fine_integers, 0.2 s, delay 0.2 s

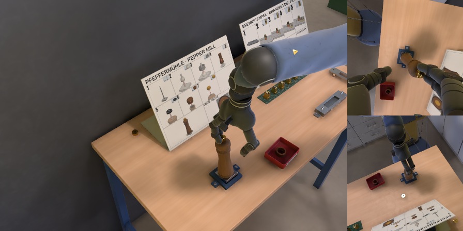R 639 -218 194, 0 0 -100, 99 13 0, 72, tips 0 -46 176, 15 39 177, -15 59 177. Base. Camera 237 337 1034, 53 -43 -73, -63 -77 -1
63902,-21801,19355,-20728,-23598,-38,7231,0,-4559,17626,1517,3941,17674,-1517,5904,17692,0,0,0

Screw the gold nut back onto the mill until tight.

63853,-21849,22812,-18718,-25192,34,11573,0,-6663,17632,1517,7009,17710,-1517,6741,17768,-1,-4,-3
